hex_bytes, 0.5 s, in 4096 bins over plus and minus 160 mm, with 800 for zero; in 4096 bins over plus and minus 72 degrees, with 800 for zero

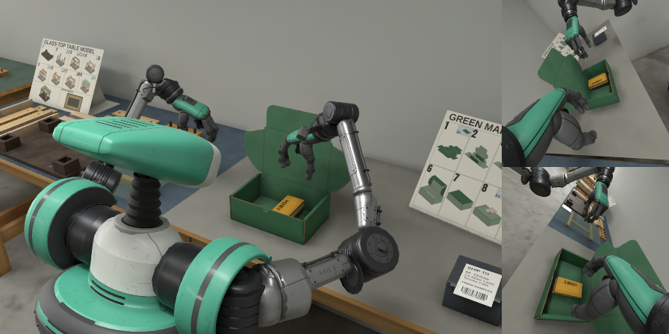R 106 627 1134, -4 100 6, -66 -8 75, 67, tips 15 6 124, 24 88 126, 7 87 125, -10 40 66, -21 40 59. L -161 621 1298, 7 100 -1, -97 7 23, 41, tips 15 -18 124, 24 -75 125, 7 -75 126, -10 -40 66, -22 -39 60. Base. Camera 1629, -1 48 88, 100 2 0

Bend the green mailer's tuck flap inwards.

7D88186CF8018168024D38008008008008008008008008008008008008008008007DE7DB6D57F380A801907800800800800800800800800800800800800800800800800800800
